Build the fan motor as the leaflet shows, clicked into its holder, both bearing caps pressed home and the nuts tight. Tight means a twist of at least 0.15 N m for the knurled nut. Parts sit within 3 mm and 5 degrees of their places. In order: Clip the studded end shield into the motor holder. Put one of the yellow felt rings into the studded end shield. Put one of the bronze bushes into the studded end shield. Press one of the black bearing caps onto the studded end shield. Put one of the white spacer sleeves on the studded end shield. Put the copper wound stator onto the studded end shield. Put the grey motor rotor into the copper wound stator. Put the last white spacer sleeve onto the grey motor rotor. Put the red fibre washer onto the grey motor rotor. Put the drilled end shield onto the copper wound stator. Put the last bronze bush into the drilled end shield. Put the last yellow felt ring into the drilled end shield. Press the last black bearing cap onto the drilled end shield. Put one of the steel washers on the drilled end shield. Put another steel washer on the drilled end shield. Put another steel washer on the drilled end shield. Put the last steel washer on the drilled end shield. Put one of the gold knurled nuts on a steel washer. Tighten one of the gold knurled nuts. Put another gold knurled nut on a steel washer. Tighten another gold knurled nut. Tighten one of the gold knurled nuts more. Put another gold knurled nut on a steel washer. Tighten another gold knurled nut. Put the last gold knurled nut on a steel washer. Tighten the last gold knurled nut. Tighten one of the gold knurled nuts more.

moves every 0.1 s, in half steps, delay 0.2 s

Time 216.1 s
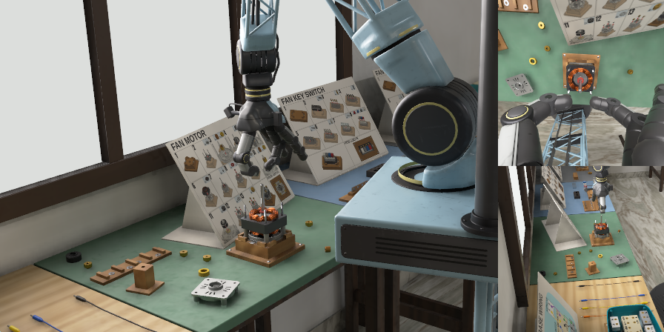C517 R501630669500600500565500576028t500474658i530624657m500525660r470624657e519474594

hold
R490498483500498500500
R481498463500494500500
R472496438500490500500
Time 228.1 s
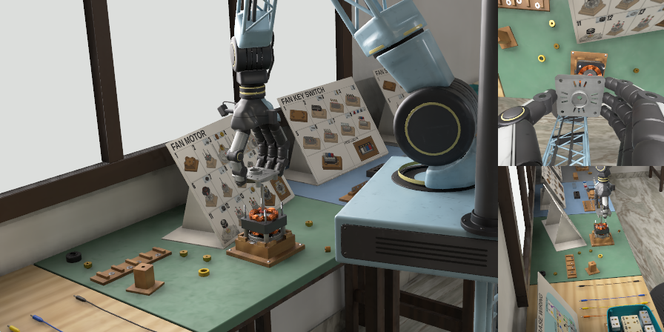C517 R500628666499600500565501576079t500446676i530547678m500547678r470548678e520473592

R502502505502500499500
hold
hold
hold
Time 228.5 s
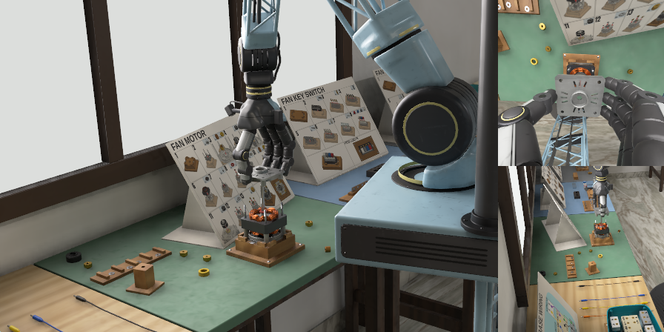C517 R501629669499600500566501575079t500446676i530547678m500547678r470548678e519474594

R502498499
hold
hold
R500504500
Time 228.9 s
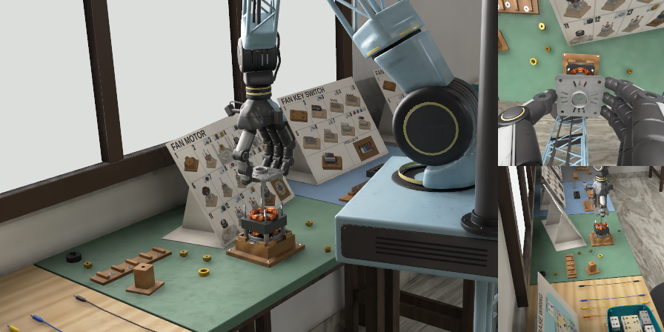C517 R501629669499600500566501575079t500446676i530547678m500547678r470548678e519474594

R500510500
R500514500
R500514500
R500514500
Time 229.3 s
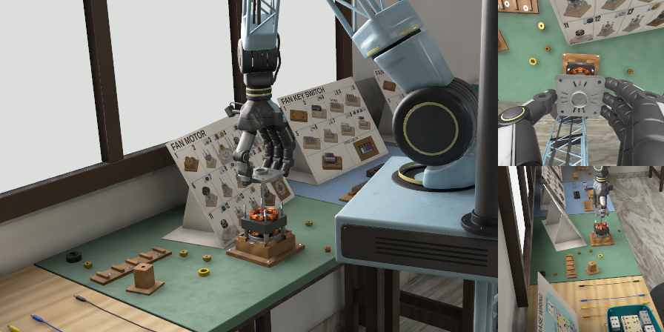C517 R501631669499600500566500576079t500446676i530547678m500547678r470548678e518475595

R500512500
R500510500
R500508500
R502508499
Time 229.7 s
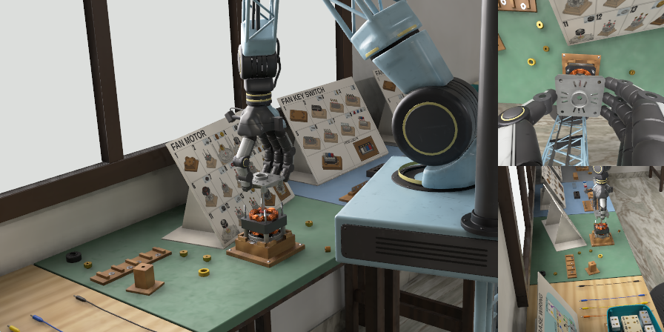C517 R501634669499600500566501576079t500446676i530547678m500547678r470548678e517476596

R502508499
R500506500
R499506498
R499506498
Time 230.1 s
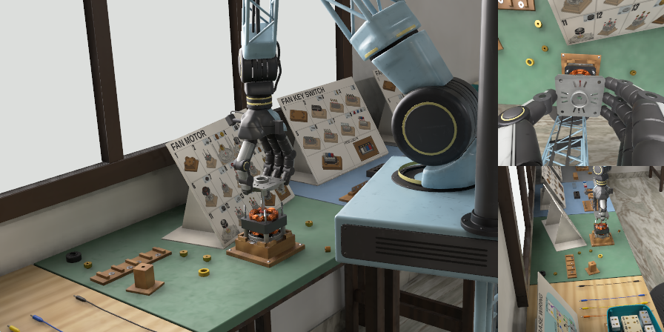C517 R501636669499600500566500575079t500446676i530547678m500547678r470548678e516477597

R500506500
R501506502
R500504500
R500502500
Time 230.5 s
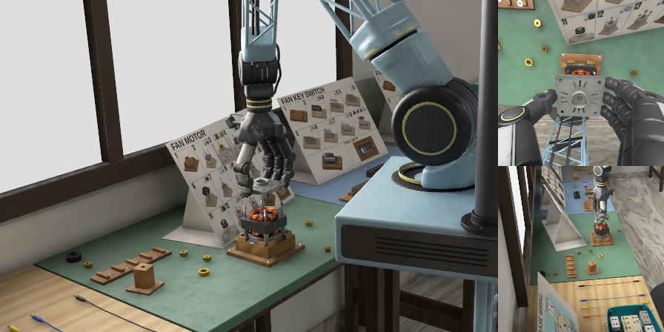C517 R501638669499600500566501576079t500446676i530547678m500547678r470548678e515477598

hold
hold
R501504502
R500510500
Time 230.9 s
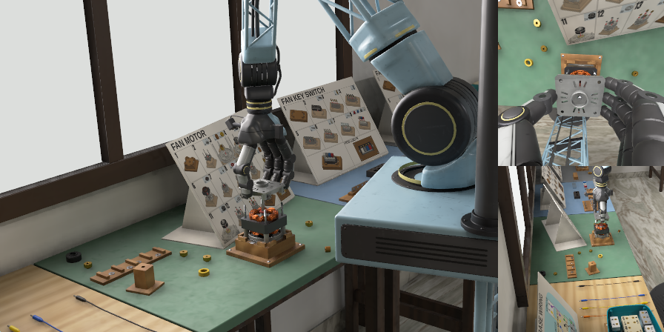C517 R501638669499600500566501576079t500446676i530547678m500547678r470548678e515478599

R500514500
R502514499
R502514499
R500514500
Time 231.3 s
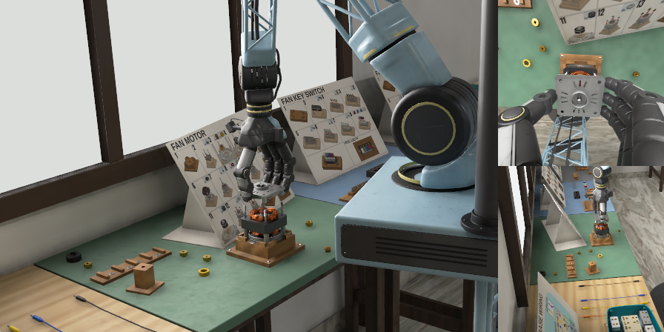C517 R501641669499600500566500575079t500446676i530547678m500547678r470548678e514479600

R497512499
R500510500
hold
hold
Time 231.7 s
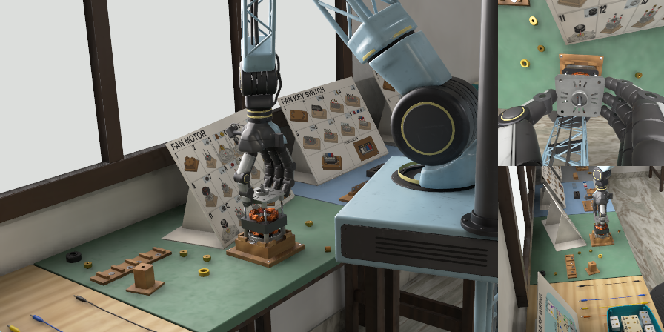C517 R501644669499600500566501576079t500446676i530547678m500547678r470548678e513480602

hold
R500500500
R500502500
R500504500
R502504499
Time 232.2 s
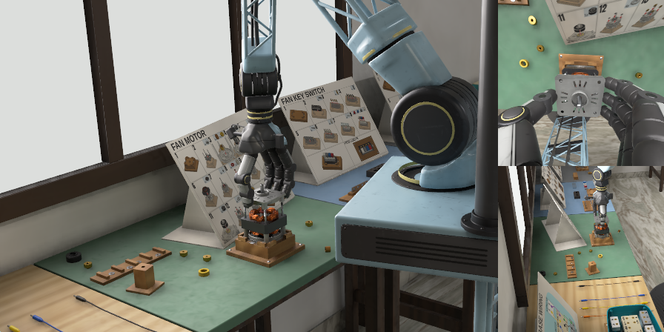C517 R501644669499600500566501575079t500446676i530547678m500547678r470548678e513481602

R500504500
R500504500
R500504500
R499504498
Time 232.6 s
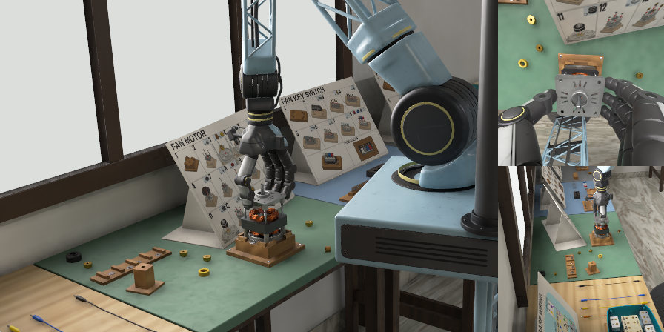C517 R501645669499600500566500575079t500446676i530547678m500547678r470548678e513481603

R499506498
R500506500
R500506500
R500504500
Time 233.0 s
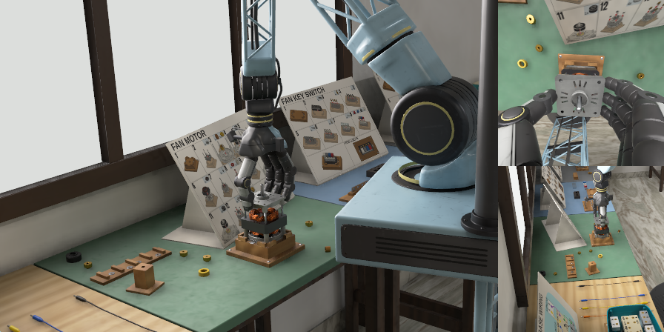C517 R501646669499600500566501575079t500445676i530547678m500547678r470547678e512482604

R500502500
hold
hold
R500502500
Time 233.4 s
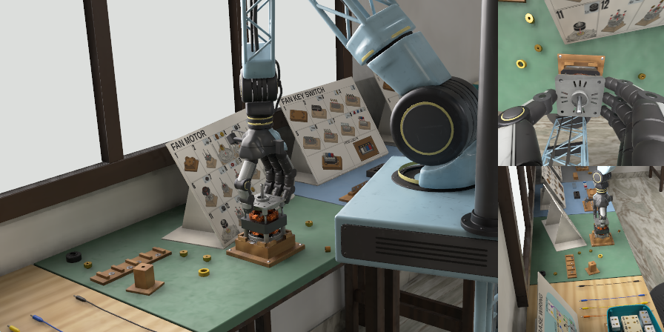C517 R501647669499600500566501575079t500445676i530547678m500547678r470547678e512482604

R500506500
R500508500
R500508500
R500508500
R500508500
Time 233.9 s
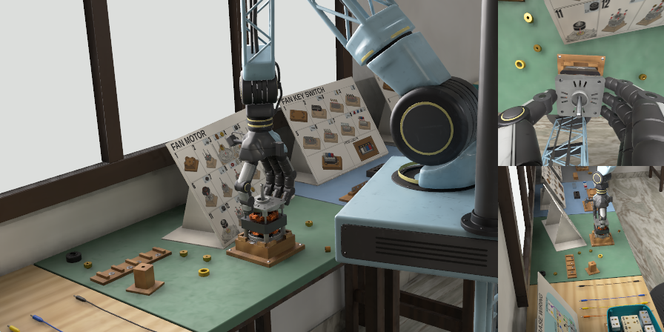C517 R501649669499600500566500575079t500446676i530547678m500547678r470547678e512483605

R502510499
R502510499
R500508500
R500506500
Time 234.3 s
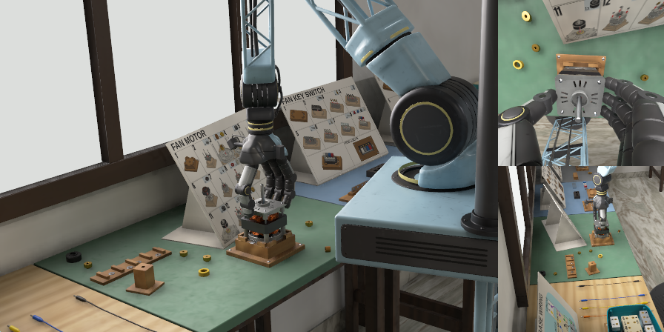C517 R501651669499600500566500576079t500446676i530547678m500547678r470547678e511484607

R500506500
R500506500
R498504501
R500504500
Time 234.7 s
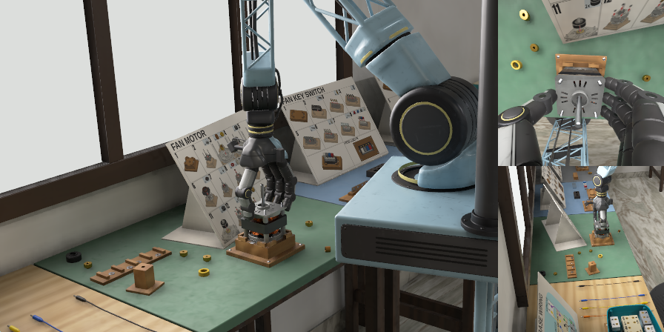C517 R501653669499600500566501575079t500446676i530547678m500547678r470547678e511485608

hold
Rt500517499i500489499m500490500r500490499
hold
Rt500516499i500490499m500491500r500490499
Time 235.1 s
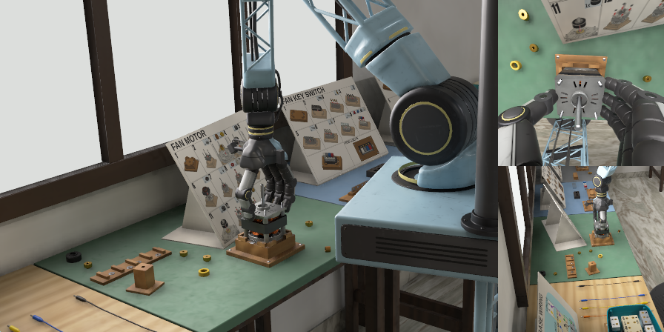C517 R501653669499600500566501575075t500447676i530545678m500545678r470545678e511485608

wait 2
Rt500508500i500495500m500496500r500495500
R500498500t500501500i500501500m500500501r500501500
Rt500499500m500501500
Rr500501500
Rt500499500i500501500m500501500
R500496500m500501500r500501500
R500484500t500495500i500505500m500505500r500505500
R500470500t500491500i500510500m500510500r500512500
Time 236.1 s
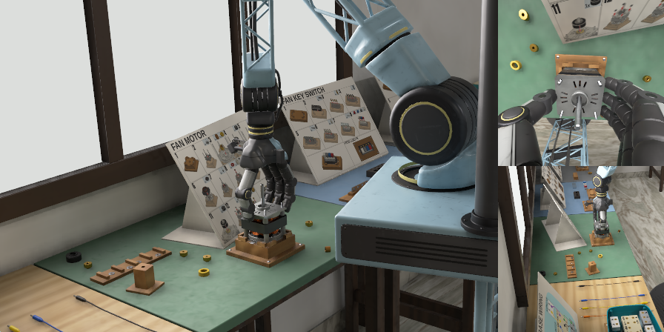C517 R501653669499600500566501575080t500445676i530548678m500548679r470548678e511485608

R499450498t500488500i500512500m500512500r500514500
R499436498t500489500i500513500m500513500r500512500
R500430500499500498500i500509500r500508500
R500434500t500497500
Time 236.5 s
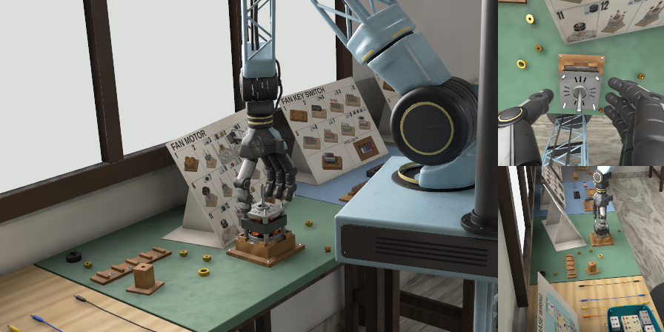C517 R501641669499600500566501575106t500433676i530562678m500562679r470563679e514480602

R498446501t500501500
R500462500t500501500
R500480500
hold
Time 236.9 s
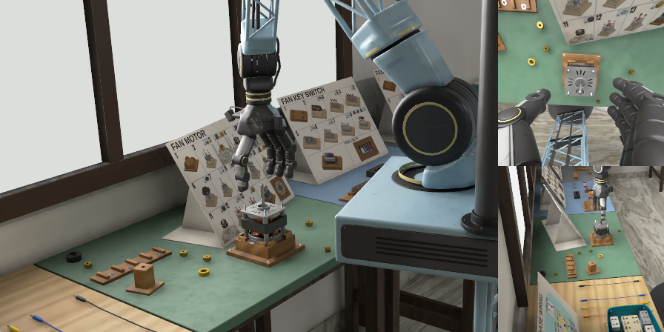C517 R501631669499600500566500575109t500433676i530565678m500565679r470565679e518474595

hold
hold
Rt500498500i500504500m500502499r500503500
Rt500492502i500520498m500508501r500517498
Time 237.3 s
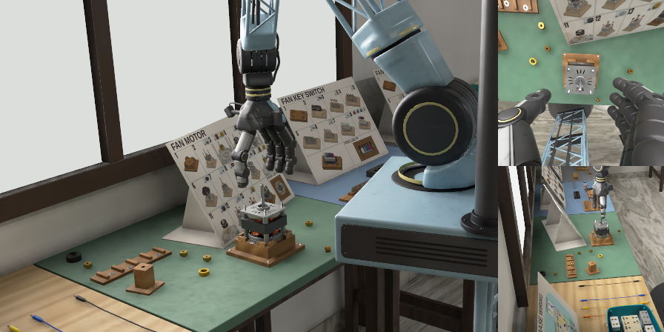C517 R501630669500600500566500575109t500432676i530565678m500565679r470566679e518474594

Rt500484502i500536493m500517501r500533494
Rt500481501i500545485m500521500r500545485
Rt500483498i500538482m500516498r500539482
Ri500523485m500508499r500525484
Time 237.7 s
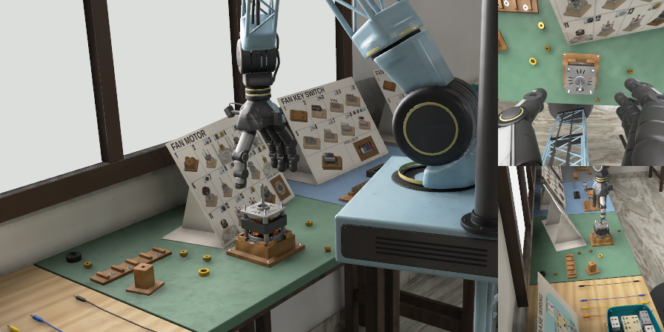C517 R501630669500600500566500575142t500418678i530601672m500582679r470599673e518474594

Ri500510492r500512491
Rm500501500
Ri500505496
R506500499500496500500t500504500i500503497m500496500
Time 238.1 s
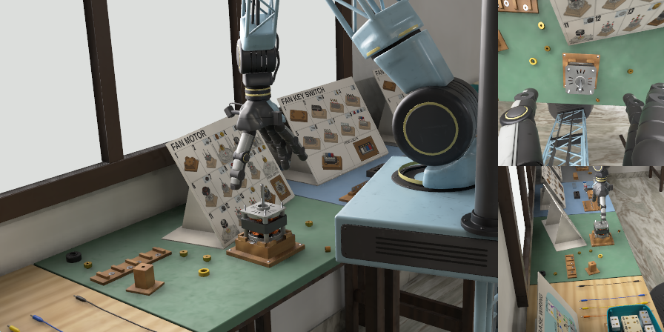C517 R501630669500600500566500575152t500408676i530621660m500591678r470625657e518474594

R517500499500492500500t500508500i500502498m500493500
R529500496500486500500t500510500m500491500
R541498493500482500500t500510500m500491500
R549498491500480500500t500510500m500490500
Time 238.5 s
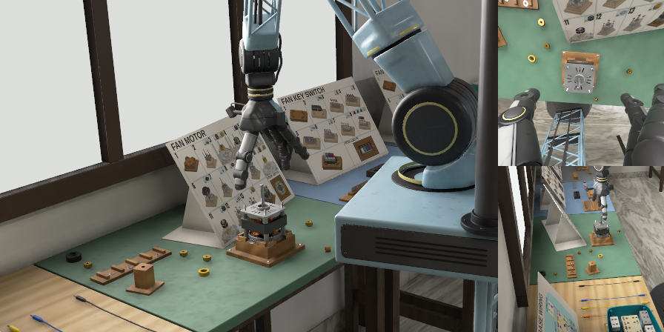C517 R504630669500600500561500579144t500415676i530624657m500583679r470625657e521473595

R549496493500478500500t500508500m500490500
R549498493499476498500t500506499m500490499
R548500494499476498500t500506499m500490499
R545504493500478500500t500506500m500489500
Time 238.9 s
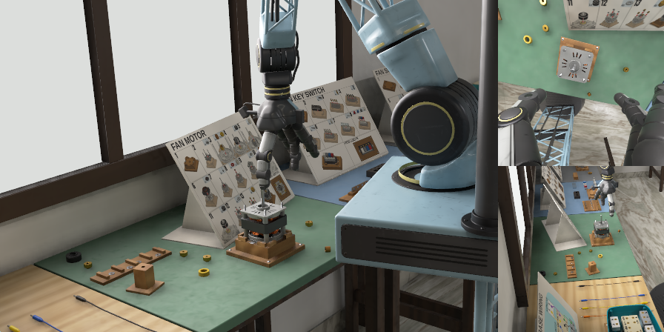C517 R515630667500600500547500588121t500425676i530624657m500570678r470625657e528470596

R544506495500478500500t500507500m500489500
R543510494500478500500t500508500m500489500
R541516494500478500500t500509500m500489500
R540524495499478498500t500509500m500489498
